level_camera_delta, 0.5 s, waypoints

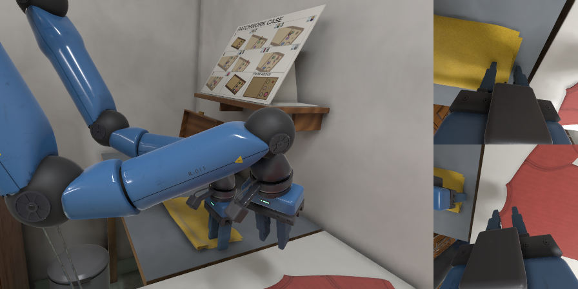R 127 282 446, 20 94 28, 81 0 -59, 28. L 29 408 613, -1 100 3, 48 3 -88, 39. Base. Camera 420, 2 24 97, 100 -6 0

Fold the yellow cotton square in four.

R501501500500500500500 L492505513500500501461 B500500500
